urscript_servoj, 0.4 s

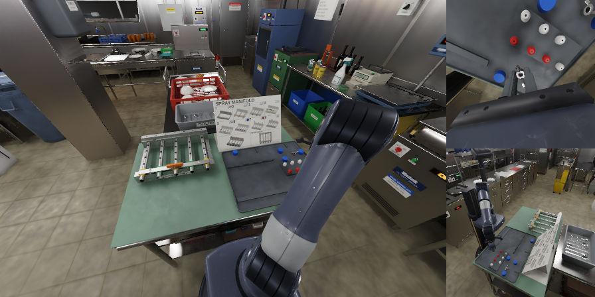R joints 49 36 82 0 61 -94, 374 -356 81, 1 0 -100, 71 -71 1, 17. Torso joints 526. Base. Camera 21 134 657, 70 -16 -69, -22 -98 0
servoj([0.8503, 0.6369, 1.4323, 0.0052, 1.0662, -1.6386])
rq_move(216)
set_torso([0.526])
set_base([0.000, 0.000, 0.0000])

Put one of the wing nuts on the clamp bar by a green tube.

servoj([0.6931, 0.5015, 1.5668, 0.0026, 1.0665, -1.5840])
rq_move(255)
set_base([0.000, 0.000, -0.0001])
